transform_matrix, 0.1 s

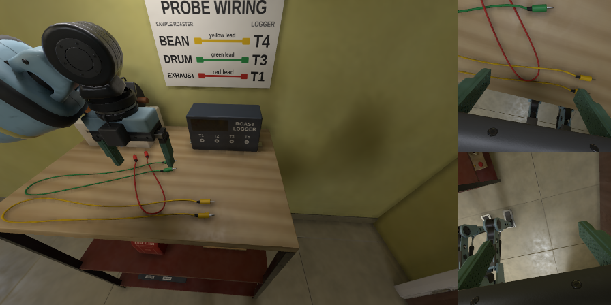R 278 -439 191, 0 0 -100, 0 -100 0, 110. L 464 220 148, 3 1 -100, 5 -100 -1, 110. Base. Head 4 40. Camera 223 6 390, 76 6 -65, 7 -100 0
right matrix: 1.000 0.000 0.000 0.278 0.000 -1.000 0.000 -0.439 0.000 0.000 -1.000 0.191; gripper: 0.110
left matrix: 0.998 0.050 0.026 0.464 0.049 -0.999 0.012 0.220 0.027 -0.011 -1.000 0.148; gripper: 0.110
base: 0.000 0.000 0.000
head: 0.073 0.707

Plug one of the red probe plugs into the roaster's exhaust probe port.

left matrix: 0.984 0.155 0.092 0.489 0.152 -0.988 0.041 0.249 0.097 -0.026 -0.995 0.133; gripper: 0.070
